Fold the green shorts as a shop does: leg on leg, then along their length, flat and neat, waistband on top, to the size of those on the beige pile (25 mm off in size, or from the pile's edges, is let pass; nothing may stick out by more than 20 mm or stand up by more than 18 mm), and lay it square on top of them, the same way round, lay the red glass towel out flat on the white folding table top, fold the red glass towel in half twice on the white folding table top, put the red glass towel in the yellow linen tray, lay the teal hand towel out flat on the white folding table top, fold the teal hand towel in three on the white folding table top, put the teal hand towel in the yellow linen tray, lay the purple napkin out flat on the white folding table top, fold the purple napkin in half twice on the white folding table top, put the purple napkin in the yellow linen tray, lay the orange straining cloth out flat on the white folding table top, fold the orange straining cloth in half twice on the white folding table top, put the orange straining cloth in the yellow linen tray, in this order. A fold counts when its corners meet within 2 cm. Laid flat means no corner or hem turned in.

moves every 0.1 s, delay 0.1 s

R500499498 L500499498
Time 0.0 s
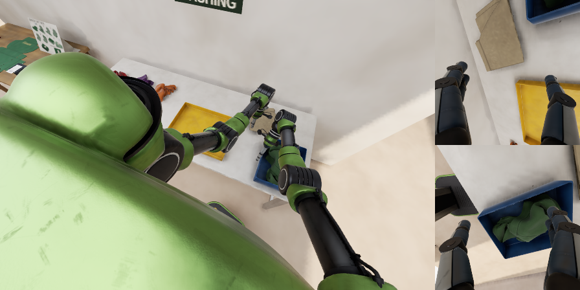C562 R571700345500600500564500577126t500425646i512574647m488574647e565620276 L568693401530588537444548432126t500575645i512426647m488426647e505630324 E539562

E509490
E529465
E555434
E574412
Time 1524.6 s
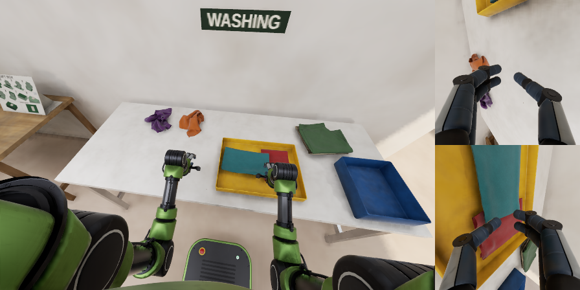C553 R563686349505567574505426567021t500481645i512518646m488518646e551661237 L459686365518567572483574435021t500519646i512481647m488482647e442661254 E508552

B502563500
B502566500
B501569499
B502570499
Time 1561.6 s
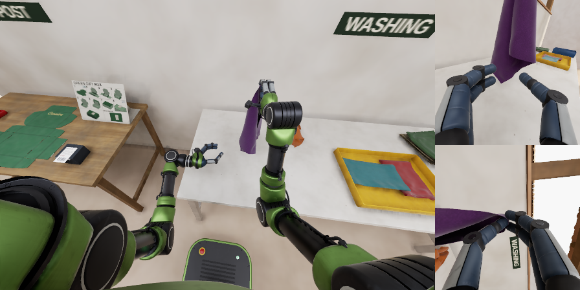C552 R546580388500489599500401489000t500493646i512504647m488503647e551643287 L501663369584504554554500416039t500529646i512473647m488473646e448657267 E508552

hold
hold
hold
hold
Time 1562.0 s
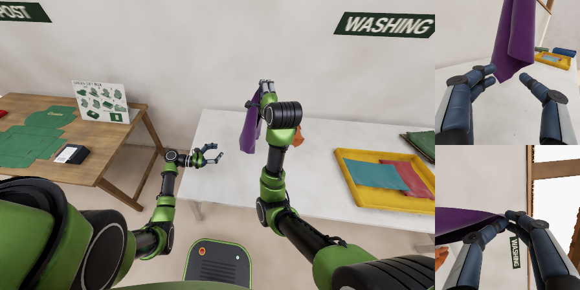C552 R546580388500489599500401489000t500493646i512504647m488503647e551643287 L501663369584504554554500416039t500529646i512473647m488473646e448657267 E508552

hold
hold
hold
hold
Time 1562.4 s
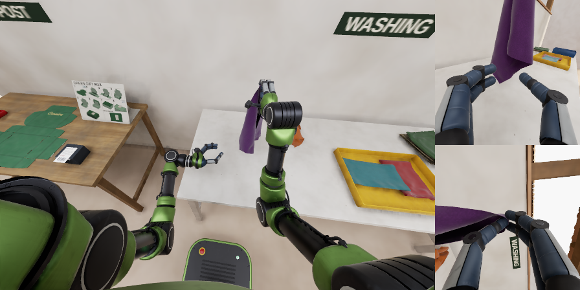C552 R546580388500489599500401489000t500493646i512504647m488503647e551643287 L501663369584504554554500416039t500529646i512473647m488473646e448657267 E508552

hold
hold
hold
hold
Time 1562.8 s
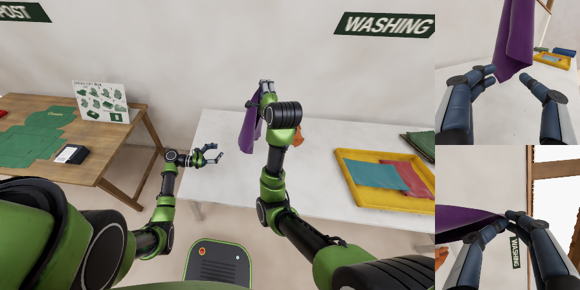C552 R546580388500489599500401489000t500493646i512504647m488503647e551643287 L501663369584504554554500416039t500529646i512473647m488473646e448657267 E508552

hold
hold
hold
hold
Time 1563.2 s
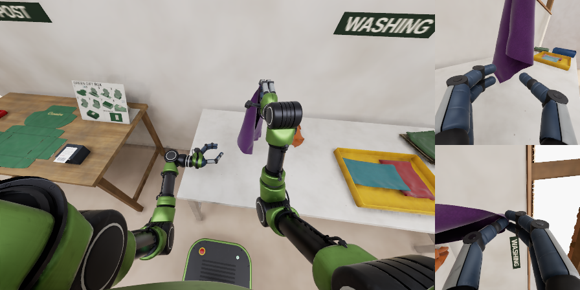C552 R546580388500489599500401489000t500493646i512504647m488503647e551643287 L501663369584504554554500416039t500529646i512473647m488473646e448657267 E508552

hold
hold
hold
hold
hold
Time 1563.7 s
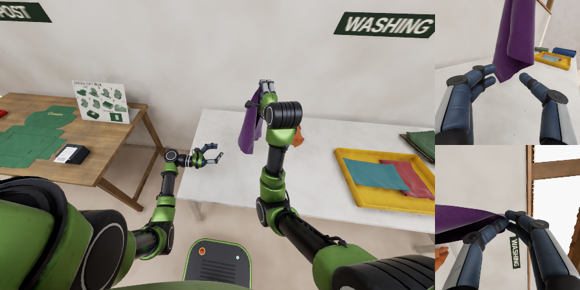C552 R546580388500489599500401489000t500493646i512504647m488503647e551643287 L501663369584504554554500416039t500529646i512473647m488473646e448657267 E508552

hold
hold
hold
hold
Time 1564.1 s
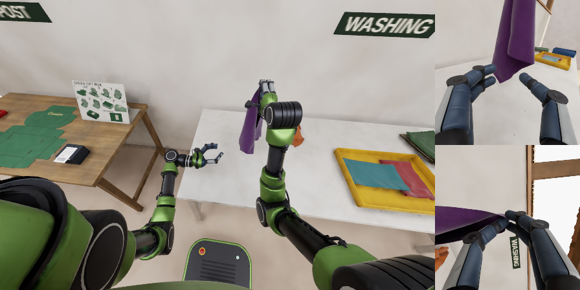C552 R546580388500489599500401489000t500493646i512504647m488503647e551643287 L501663369584504554554500416039t500529646i512473647m488473646e448657267 E508552

hold
hold
hold
hold
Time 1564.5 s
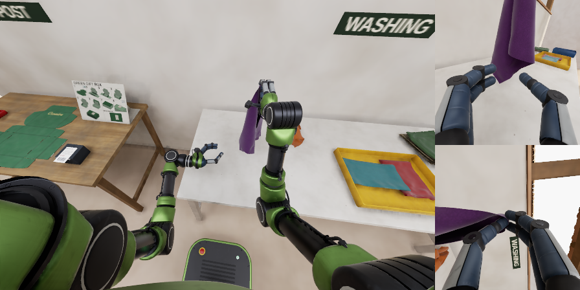C552 R546580388500489599500401489000t500493646i512504647m488503647e551643287 L501663369584504554554500416039t500529646i512473647m488473646e448657267 E508552

hold
hold
hold
hold
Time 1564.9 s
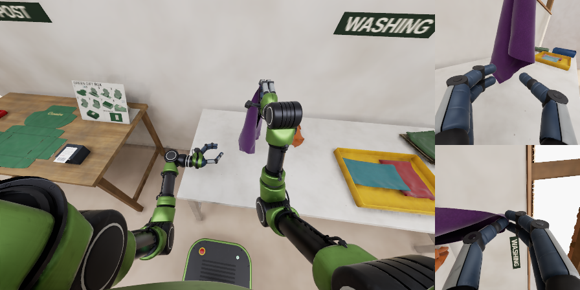C552 R546580388500489599500401489000t500493646i512504647m488503647e551643287 L501663369584504554554500416039t500529646i512473647m488473646e448657267 E508552

hold
hold
hold
hold
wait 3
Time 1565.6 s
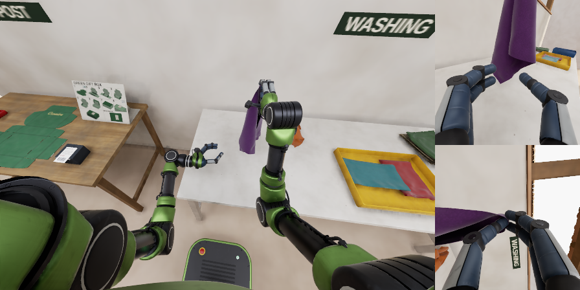C552 R546580388500489599500401489000t500493646i512504647m488503647e551643287 L501663369584504554554500416039t500529646i512473647m488473646e448657267 E508552

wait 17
R501499499500499498500 L500500500
R501499499500498497500 L501500501501501500500
R501499499501497494500 L501501503501502500500
R501500499501496493500 L501501505501503500500
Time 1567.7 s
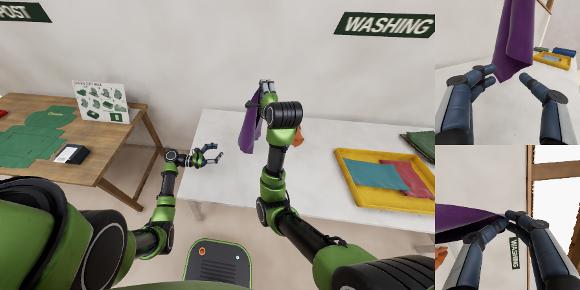C552 R546580388499489599498401489000t500493646i512504647m488503647e551643287 L501663369584504553554500416039t500529646i512473647m488473646e448657267 E508552

R501500498501495491500 L501501506500503499500
R501499498501495491500 L501500506500503499500
R501499498501495491500 L501501505500503499500
R501499499501495491500 L500501506501503500500
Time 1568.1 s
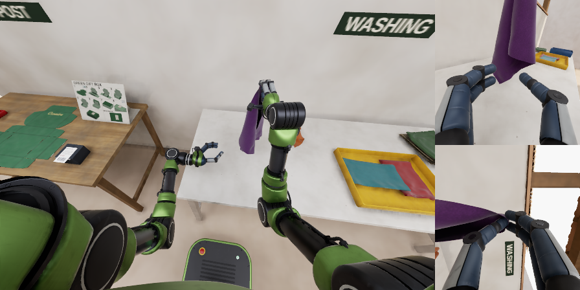C552 R546580388493489599489401488000t500493646i512504647m488503647e552643287 L501663371586503550550500414039t500529646i512473647m488473646e447656271 E508552

R501499499501495491500 L500501506501503500500
R501499499501495491500 L500501506500503500500
R501499498501495491500 L501501506500503500500
R501499498501495491500 L501502506500503500500
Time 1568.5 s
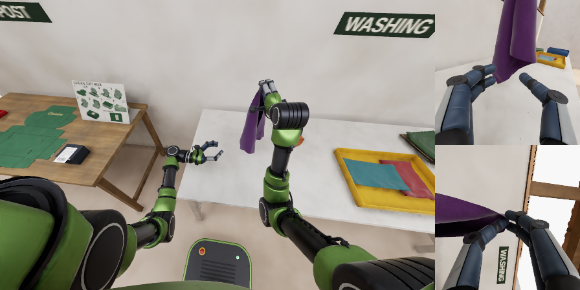C552 R546580388485489598479403486000t500493646i512504647m488503647e554643287 L501664373588502547547500412039t500529646i512473647m488473646e447655276 E508552

R501499498501495491500 L501501506501503500500
R501499499501495491500 L500501505500503500500
R501499499501495491500 L500501505500503500500
R501499499501495491500 L500501506500503499500
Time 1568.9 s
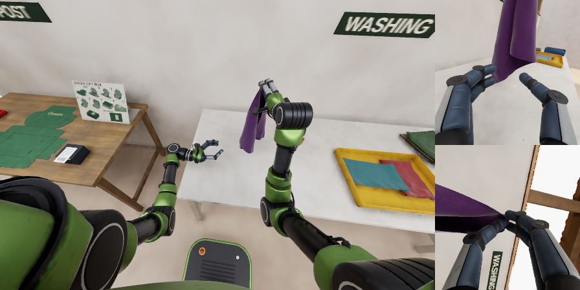C552 R546580388478490597470406483000t500493646i512504647m488503647e555643287 L501665375590502544544500410039t500529646i512473647m488473646e447653280 E508552

R501499499501495491500 L501501506501503499500
R501499499501495491500 L501501506501503499500
R501499499501495491500 L501502505500503500500
R501499498501495491500 L501501506500503500500
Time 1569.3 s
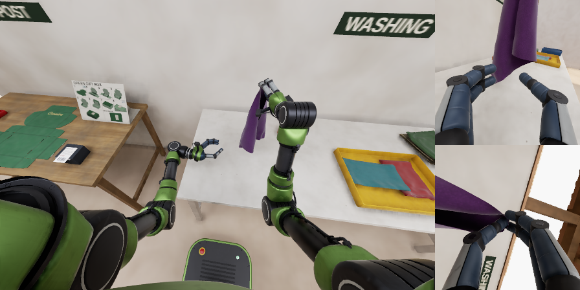C552 R546580388471492595461410480000t500493646i512504647m488503647e556643287 L502666378591500540540500409039t500529646i512473647m488473646e447652285 E508552

R501499498501495491500 L501501506500503500500
R501499499500495491500 L501501506501503500500
R501499499500496492500 L500501505501503500500
R501498499500497494500 L500500503
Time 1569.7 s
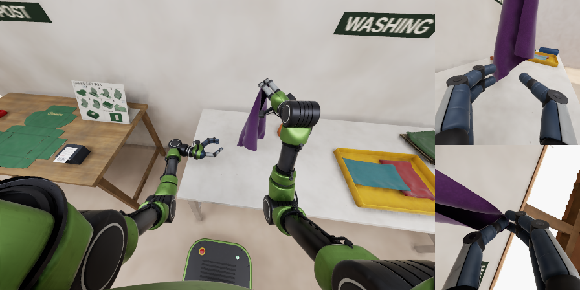C552 R546580388464494593452415477000t500493646i512504647m488503647e558643288 L502666380593500537537500407039t500529646i512473647m488473646e447650290 E508552

hold
hold
hold
hold
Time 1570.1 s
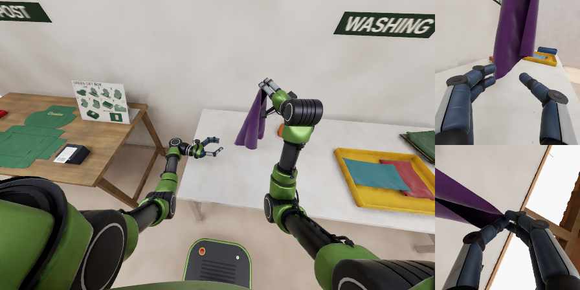C552 R546580388462496592449418476000t500494646i512504647m488503647e558642289 L502667381594500535535501406039t500529646i512473647m488473646e447648292 E508552

hold
hold
hold
hold
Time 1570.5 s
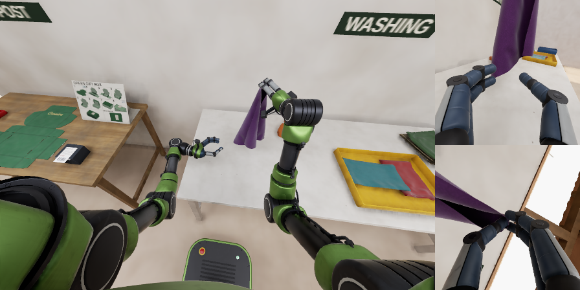C552 R546580388462496592449418475000t500494646i512504647m488503647e558642289 L502667381594500535535501406039t500529646i512473647m488473646e447648293 E508552

hold
hold
hold
hold
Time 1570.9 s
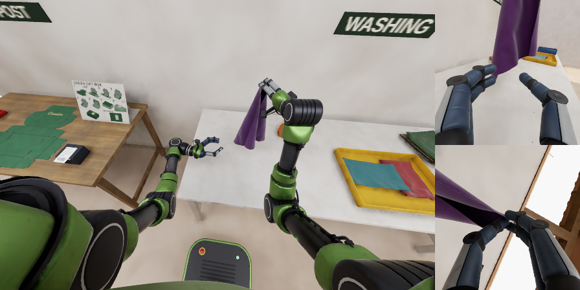C552 R546580388462496592449418475000t500494646i512504647m488503647e558642289 L502666381594500535535501406039t500529646i512473647m488473646e447648293 E508552

hold
hold
hold
hold
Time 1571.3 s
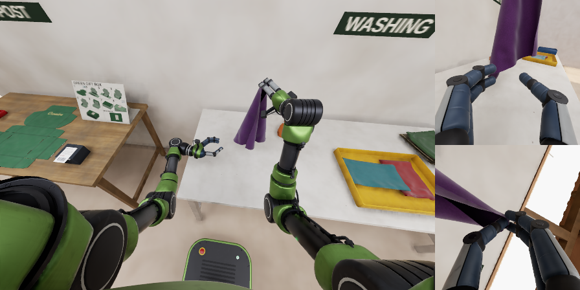C552 R546580388462496592449418476000t500494646i512504647m488503647e558642289 L502667381594500535535501406039t500529646i512473647m488473646e447648293 E508552

hold
hold
hold
hold
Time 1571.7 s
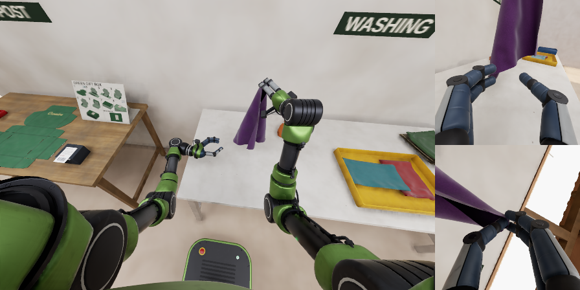C552 R546580388462496592449418476000t500494646i512504647m488503647e558642289 L502667381594500535535501406039t500529646i512473647m488473646e447648293 E508552

hold
hold
hold
hold
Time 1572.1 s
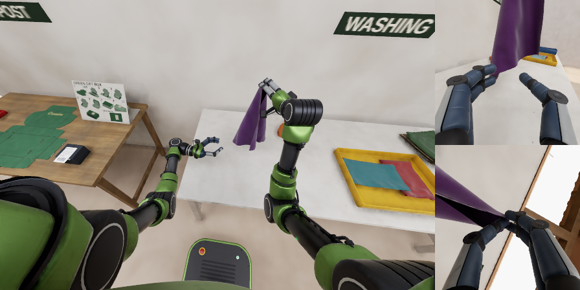C552 R546580388462496592449418475000t500494646i512504647m488503647e558642289 L502666381594500535535501406039t500529646i512473647m488473646e447648293 E508552

hold
hold
hold
hold
